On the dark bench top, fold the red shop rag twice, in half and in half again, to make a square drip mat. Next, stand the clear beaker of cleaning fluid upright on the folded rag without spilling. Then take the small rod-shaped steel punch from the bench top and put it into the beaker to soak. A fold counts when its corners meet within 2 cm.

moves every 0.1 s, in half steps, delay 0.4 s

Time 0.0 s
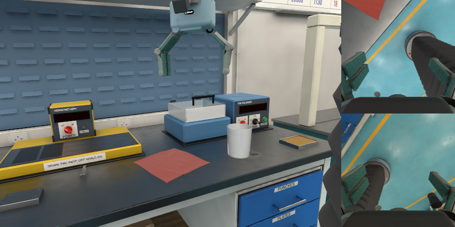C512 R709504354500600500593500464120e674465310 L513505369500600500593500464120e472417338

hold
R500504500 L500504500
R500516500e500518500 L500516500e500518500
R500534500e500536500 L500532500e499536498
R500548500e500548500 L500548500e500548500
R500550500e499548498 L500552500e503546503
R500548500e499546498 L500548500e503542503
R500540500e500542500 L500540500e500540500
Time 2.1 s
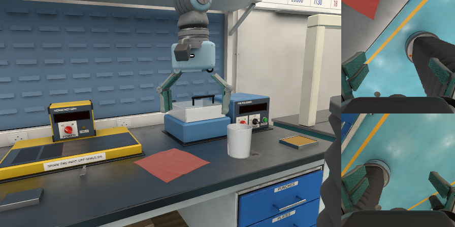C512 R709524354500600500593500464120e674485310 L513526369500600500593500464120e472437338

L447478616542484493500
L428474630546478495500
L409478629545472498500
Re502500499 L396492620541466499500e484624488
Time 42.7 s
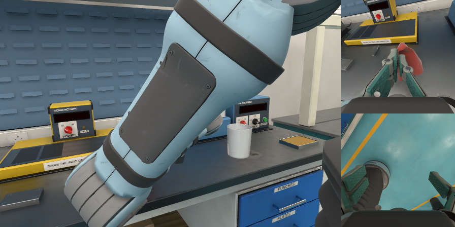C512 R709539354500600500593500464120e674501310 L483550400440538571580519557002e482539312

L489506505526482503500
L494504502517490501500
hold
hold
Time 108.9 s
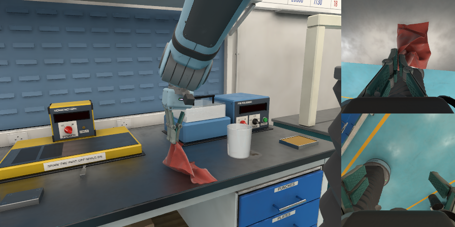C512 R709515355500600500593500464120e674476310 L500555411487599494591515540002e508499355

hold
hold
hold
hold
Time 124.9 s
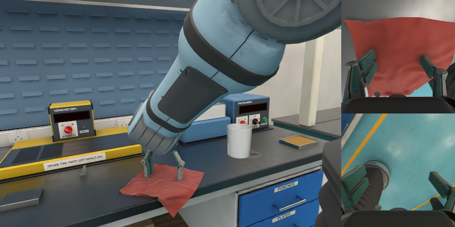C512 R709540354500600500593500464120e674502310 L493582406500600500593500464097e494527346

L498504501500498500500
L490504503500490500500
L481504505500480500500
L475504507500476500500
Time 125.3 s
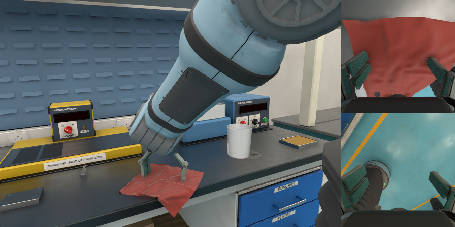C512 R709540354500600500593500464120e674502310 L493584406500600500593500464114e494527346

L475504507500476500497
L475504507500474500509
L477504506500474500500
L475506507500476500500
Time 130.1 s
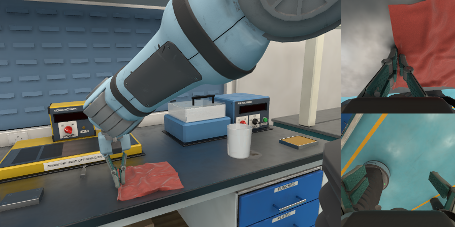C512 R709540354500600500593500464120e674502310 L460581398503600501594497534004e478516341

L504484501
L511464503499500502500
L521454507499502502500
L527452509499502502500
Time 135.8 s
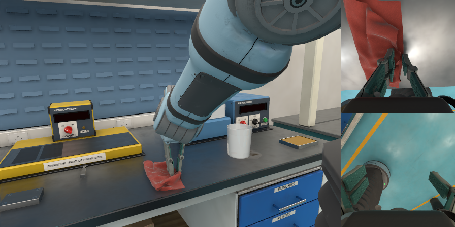C512 R709540354500600500593500464120e674502310 L502580413495600498596505529016e505525353

L486450496
L475456492
L479472493
hold
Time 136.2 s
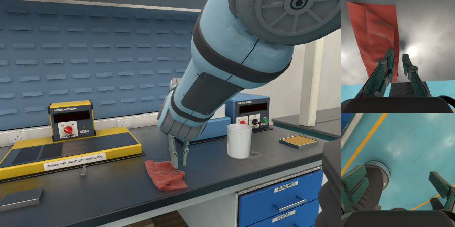C512 R709540354500600500593500464120e674502310 L505573413495600499596505529024e506524355

hold
hold
L500500500498542499500
L500500500496586499500
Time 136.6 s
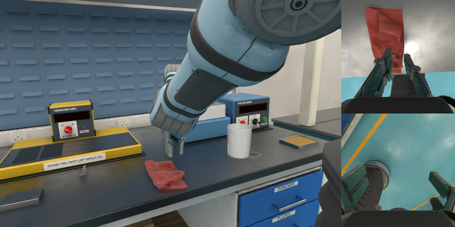C512 R709540354500600500593500464120e674502310 L501564412495600499596505529025e502521355

L500500500496600499500
L500500500496602499500
L499500498496600499500
L499498498495598497500
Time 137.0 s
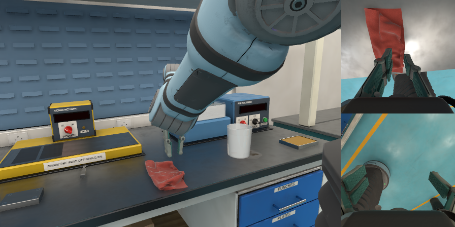C512 R709540354500600500593500464120e674502310 L501564412495600498598505517025e502521355

L500498500495602497500
L500500500496602499500
L500500500496600499500
L500500500496600499500
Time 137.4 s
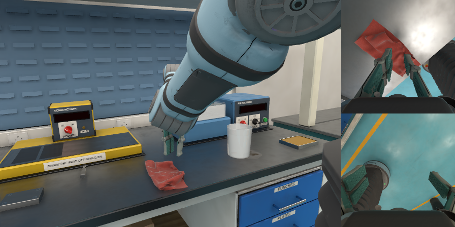C512 R709540354500600500593500464120e674502310 L501564412495600499583503444025e502521355

L500500500496600499500
L500500500496602499500
L500498500496600499500
L500498500496600499500
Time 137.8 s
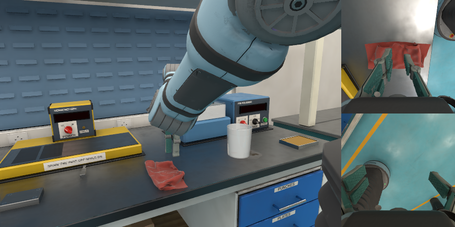C512 R709540354500600500593500464120e674502310 L501564412495600498520499402025e502521355

L500500500493602498500
L501502498495594497500
L504514484504558491500
L507528471507520481500
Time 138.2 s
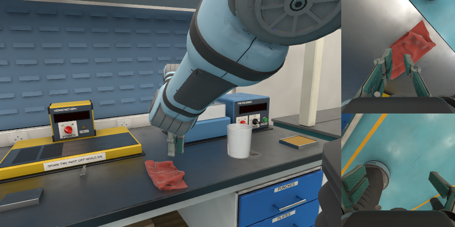C512 R709540354500600500593500464120e674502310 L501564412495600499447496415025e502521355

L507534465508504477500
L507530467506500478500
L504518478502498485500
hold
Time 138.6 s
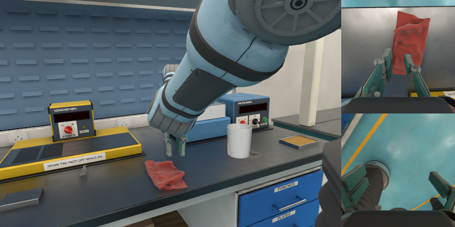C512 R709540355500600500593500464120e674502310 L502565411498600500407498463025e500523353

hold
hold
L502514499500500500503
L500528500500500500503
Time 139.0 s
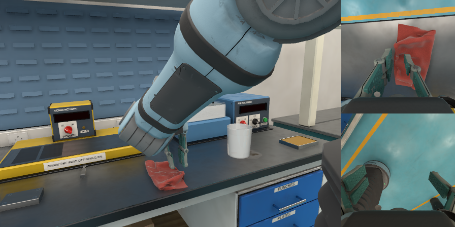C512 R709540354500600500593500464120e674502310 L503571405511599505407512466025e490526344

L500532500
L500528500
L499518498
L500508500
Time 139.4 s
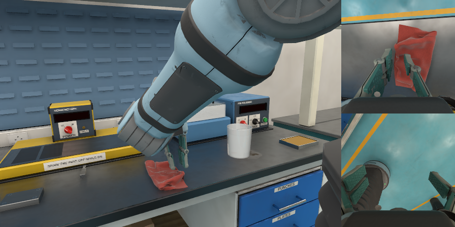C512 R709540354500600500593500464120e674502310 L503572405512599504407513465027e490526344

L500504500
L500504500500500500492
L499502498
L498502499500500500490
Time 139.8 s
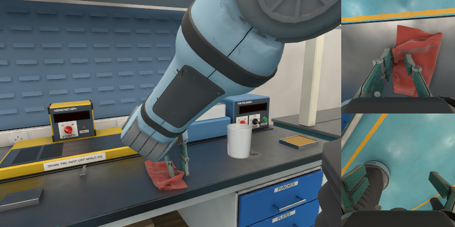C512 R709540355500600500593500464120e674502310 L503578405512599504407513465028e491528343

L495502497
L493502496500500500493
L491502496502500499493
L491502498
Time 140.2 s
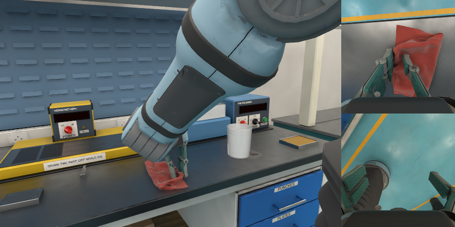C512 R709540354500600500593500464120e674502310 L503579405512599504407513465020e491529343

L493500498
L495500497
hold
hold
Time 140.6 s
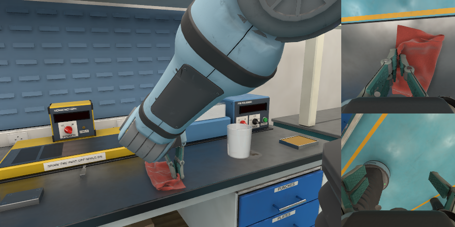C512 R709540354500600500593500464120e674502310 L502580404512599504407513465006e490528342

L500498500
hold
hold
hold
L500486500
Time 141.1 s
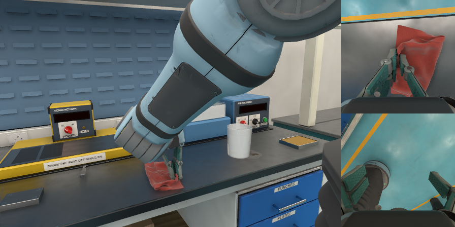C512 R709540354500600500593500464120e674502310 L501580404512599505407513465006e489528341

L502472499
L502468499
L500470500
L500480500
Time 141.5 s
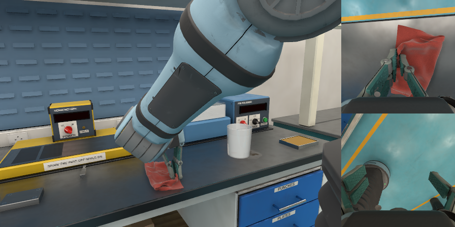C512 R709540354500600500593500464120e674502310 L501579404512599505407513465006e489528342

L500494500498500501500
L500500500
hold
L501498498
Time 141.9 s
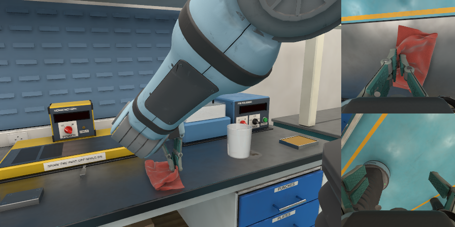C512 R709540354500600500593500464120e674502310 L501573404512599505407513465006e487526342

L504488491
L508482483499500502500
L513490480495500512500
L514504482491500521500
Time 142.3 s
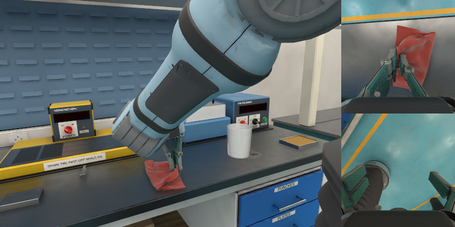C512 R709540354500600500593500464120e674502310 L501572404512599504407513465006e488526343

L510516491492500517500
L504526501496500507500
L496528509
L492526515
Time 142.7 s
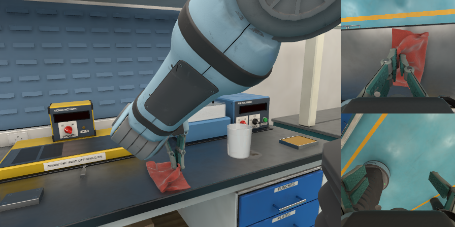C512 R709540354500600500593500464120e674502310 L503570401506600503406506465006e487527342

L492522517
L496516514502500501514
L503508512
L513502509
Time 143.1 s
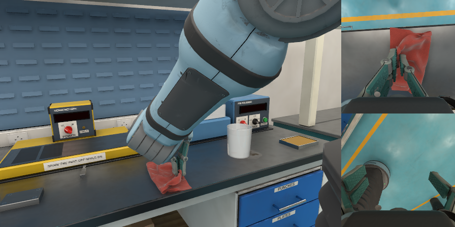C512 R709540354500600500593500464120e674502310 L503576401500600499406500465006e493530343

L519502507
L519502507
L521502509
L524498510
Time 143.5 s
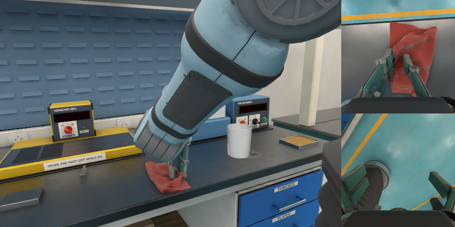C512 R709540354500600500593500464120e674502310 L503579404500600500406500465020e496530345

L519482507
L510464506500500500530
L493446512
L478440519
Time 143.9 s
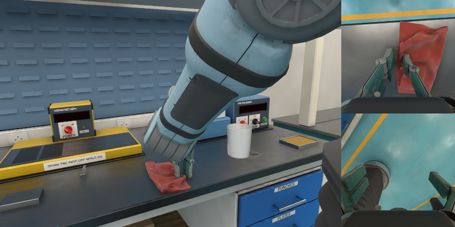C512 R709540354500600500593500464120e674502310 L508579406500600500406500465020e500531347

L481460514
L493488504
hold
hold
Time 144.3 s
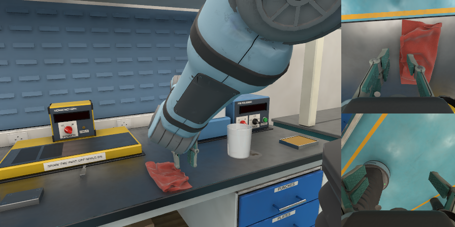C512 R709540354500600500593500464120e674502310 L508570408500600500406500465047e502528350

L500500500500456500530
L500500500500412500500
L499500498500396500500
L499500498500396500500
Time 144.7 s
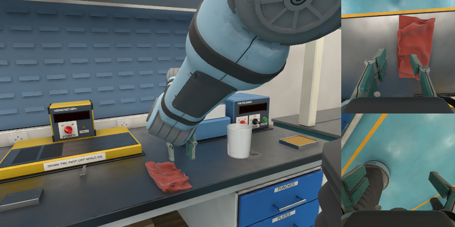C512 R709540354500600500593500464120e674502310 L506567410500600500406500465050e501525352

L500500500500398500500
L500500500500398500500
L500500500500400500500
L496498499500406500500
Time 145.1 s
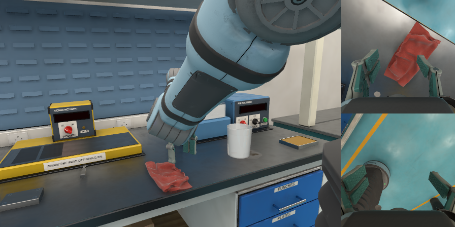C512 R709540354500600500593500464120e674502310 L506567410500600500445500417080e501525352

L475498501500442500500
L459498501
L469498500500498500500
L488500501
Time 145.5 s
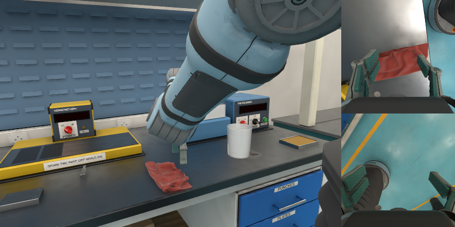C512 R709540354500600500593500464120e674502310 L506567410500600500518500402080e501525352

L498500501
hold
hold
hold
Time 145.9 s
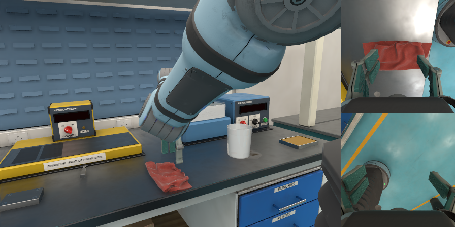C512 R709540354500600500593500464120e674502310 L500567410500600500536499407080e498523352

L500500500500456500460
L500500500500412500460
L500500500500400500460
L499500498500400500460
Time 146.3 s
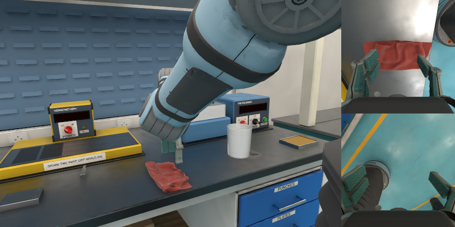C512 R709540354500600500593500464120e674502310 L500567410500600500535500406080e498523352

L499498498500400500472
L500498500500396500500
L500500500500396500500
L501504498501402498500
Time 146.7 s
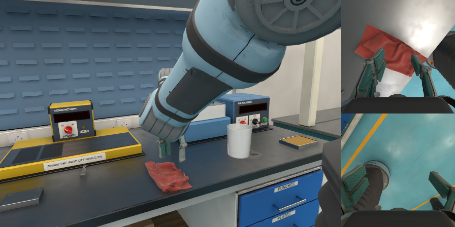C512 R709540354500600500593500464120e674502310 L500567410500600500583500444046e498523352

L513516486504442486500
L524528475508482477500
L519522478507498481500
L506506492502502491500
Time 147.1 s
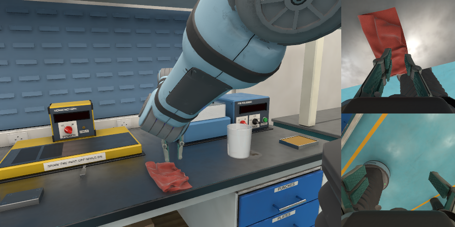C512 R709540354500600500593500464120e674502310 L500567410500600500598500519028e498523352

L502500499499502496500
hold
L500502500
L499514498
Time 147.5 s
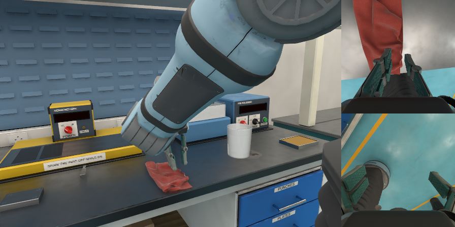C512 R709540354500600500593500464120e674502310 L504571406511599505593488536028e491526345

L499526498
L500530500
L500526500
L500518500
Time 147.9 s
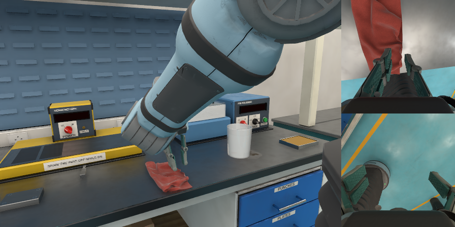C512 R709540355500600500593500464120e674502310 L504572406512599505593487535028e491526345

L500510500
hold
L499504498500500500490
L498504499500500500490
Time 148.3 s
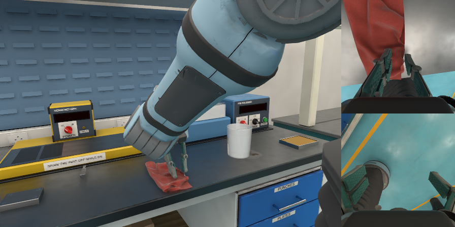C512 R709540354500600500593500464120e674502310 L504578406512599504593487535028e492528344

L498502499500500500490
L495500497
L493502498500500500493
L493502498
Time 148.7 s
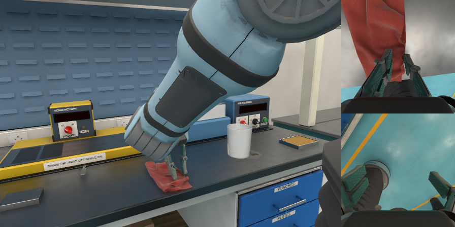C512 R709540354500600500593500464120e674502310 L504579406512599504593487535019e492528344

L491502496
L491502496500500500495
hold
L498498499
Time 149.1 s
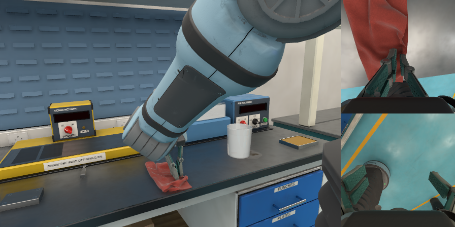C512 R709540354500600500593500464120e674502310 L502580406512599504593487535005e492528343

hold
hold
hold
L500484500
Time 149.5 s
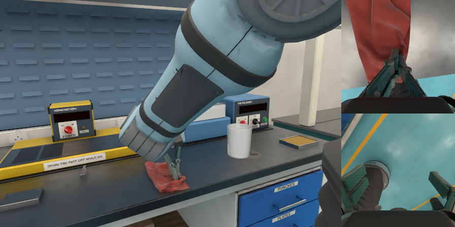C512 R709540354500600500593500464120e674502310 L501580405512599504593487535000e491528343

L500470500500500500524
L496466509
L493468519
L490480530497500505500
L490494540497500511500
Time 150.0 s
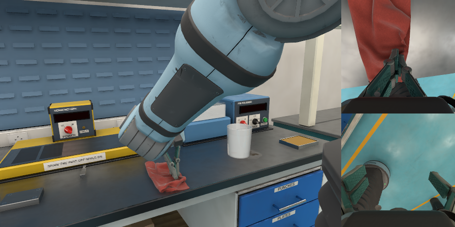C512 R709540354500600500593500464120e674502310 L501578405512599504593487535000e490527343

L491498544496500514500
L492498540497500513500
L496498524501500510500
L498498509502500506500
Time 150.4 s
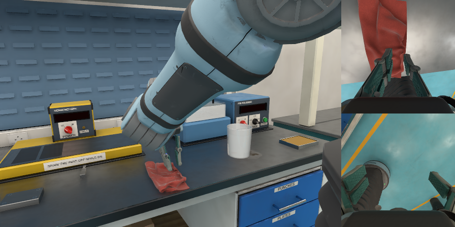C512 R709540354500600500593500464120e674502310 L499572409511599504593488535024e492524348

hold
hold
L501514498
L505528495
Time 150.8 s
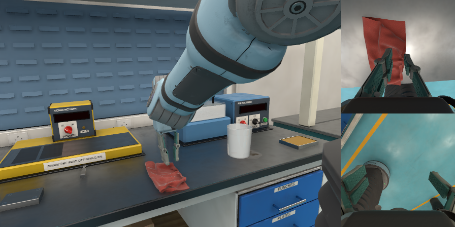C512 R709540355500600500593500464120e674502310 L498572417504600500594496535024e501518357

L503532495
L501526498
L500518500
L500510500
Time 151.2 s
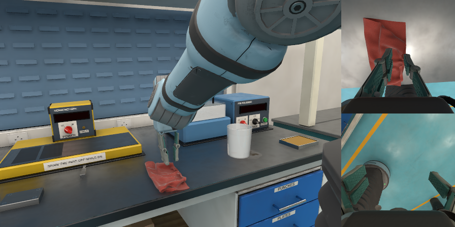C512 R709540354500600500593500464120e674502310 L498573417503600501594497535024e502519356

L500506500
L500504500500500500493
hold
L498500499500500500490
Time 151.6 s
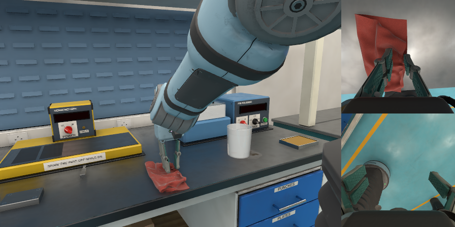C512 R709540354500600500593500464120e674502310 L498579416503600501594497535024e503520356

L495500497500500500494
L493502498500500500493
L493502498500500500497
L493502498500500500495
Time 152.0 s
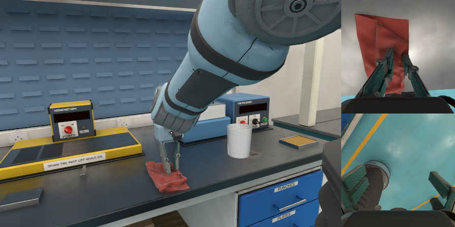C512 R709540354500600500593500464120e674502310 L498580416503600501594497535017e503520356

L493502496
L493500498
hold
L498498501
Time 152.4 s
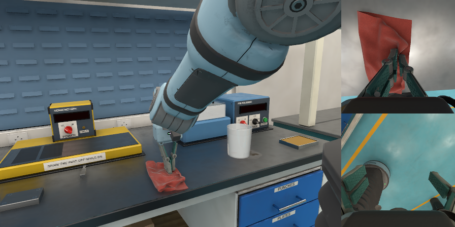C512 R709540354500600500593500464120e674502310 L497580416503600501594497535004e502520356

hold
hold
L495480497
L490460494502500501500
